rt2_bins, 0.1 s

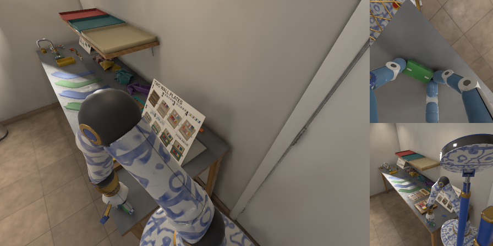R 361 148 15, 0 1 -100, 96 28 0, 32, tips 0 -51 147, 9 6 146, -8 6 146. Base. Head -39 45. Camera 4 100 743, 55 -44 -70, -63 -78 0

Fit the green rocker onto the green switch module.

0 128 128 135 128 128 128 202 128 128 128 128 128 128 128 128 128 128 128 128 128 128
